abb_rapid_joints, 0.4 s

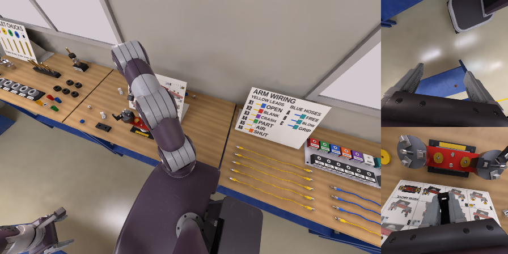R joints 39 36 24 79 0 42 33, 415 -473 201, -1 0 -100, 95 32 -1, 22. L joints 1 18 36 103 0 23 56, 398 195 182, 0 0 -100, -84 54 0, 89. Torso joints 851. Base. Head -69 61. Camera -34 -63 859, 17 -46 -87, -93 -36 0
T_ROB_R: MoveAbsJ [38.5,36.0,23.5,78.5,-0.5,42.4,33.0], vmax, fine, tool0;
T_ROB_R: g_MoveTo 21.7;
T_ROB_L: MoveAbsJ [1.2,17.7,36.3,102.7,-0.1,23.1,56.5], vmax, fine, tool0;
T_ROB_L: g_MoveTo 89.3;
Set_torso [851.1];
Set_base [0.0,0.0,0.0];
Set_head [-69.2,60.6];

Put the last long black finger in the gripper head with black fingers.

T_ROB_R: MoveAbsJ [27.5,51.9,15.0,59.8,0.4,53.1,34.3], vmax, fine, tool0;
T_ROB_R: g_MoveTo 0.3;
T_ROB_L: MoveAbsJ [1.2,17.6,36.3,102.9,0.0,23.1,56.4], vmax, fine, tool0;
